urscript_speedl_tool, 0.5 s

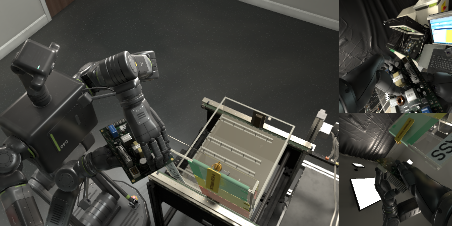R -125 718 481, 45 -88 13, 85 47 23, 29, tips 56 104 74, 27 143 97, 5 153 102, -18 145 98, -40 123 85. L -97 754 465, 2 100 -7, -53 7 85, 83, tips 15 1 125, 21 -97 126, 4 -98 125, -12 -98 121, -28 -97 106. Camera 2221, -3 79 61, 100 4 0

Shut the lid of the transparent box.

speedl(in_tool([0.001, -0.001, 0.000, 0.00, 0.00, 0.00]), a=5) # right
rq_move(176) # right
set_thumb([0.003, -0.001, 0.001]) # right
set_index([0.000, 0.000, 0.000]) # right
set_middle([0.000, 0.000, 0.000]) # right
set_ring([0.000, 0.000, 0.000]) # right
set_little([-0.002, 0.002, -0.001]) # right
speedl(in_tool([0.001, 0.012, -0.080, 0.01, -0.02, 0.05]), a=5) # left
rq_move(27) # left
set_thumb([0.000, 0.019, -0.002]) # left
set_index([0.000, -0.005, -0.002]) # left
set_middle([0.000, 0.000, 0.000]) # left
set_ring([0.000, 0.000, 0.000]) # left
set_little([0.000, 0.000, 0.000]) # left
